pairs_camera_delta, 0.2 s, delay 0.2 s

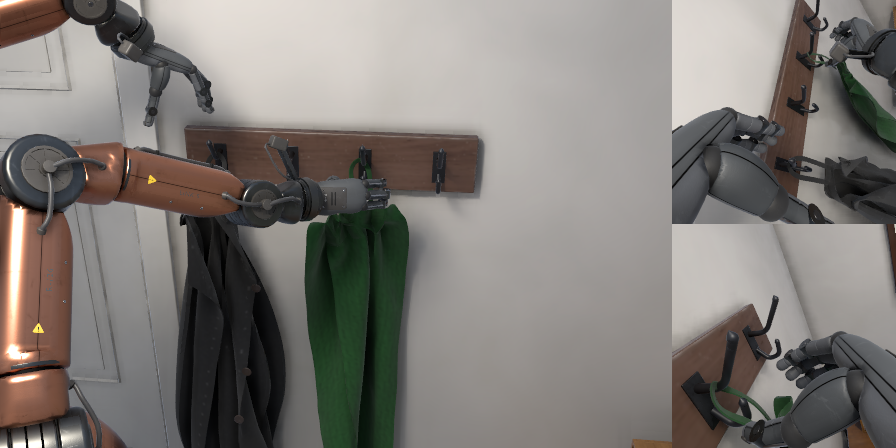R 41 -63 1222, 32 -15 93, 95 7 -31, 54, tips 12 6 105, 18 73 105, 3 73 105, -10 73 102. L -235 -166 1135, 0 89 46, -78 29 -55, 81, tips 13 10 103, 18 -89 104, 3 -89 105, -11 -90 102. Camera 2098, 0 -89 -46

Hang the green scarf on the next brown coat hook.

R: position x=-2 y=+14 z=-32 rotation rx=+0.0 ry=-3.3 rz=-0.2 grip=+12 thumb thumb_x=+0 thumb_y=-7 thumb_z=+0 index index_x=+0 index_y=+7 index_z=+0 middle middle_x=+0 middle_y=+7 middle_z=+0 ring ring_x=+0 ring_y=+7 ring_z=+0 | L: position x=+0 y=+0 z=-1
